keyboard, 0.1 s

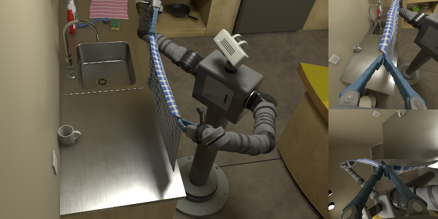R 25 1072 1484, -5 56 -83, -23 80 56, 2. L 167 1098 898, -41 56 72, 91 26 32, 2. Camera 1567, 6 75 66, 100 -8 0

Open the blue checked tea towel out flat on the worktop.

R> z3 L> z2
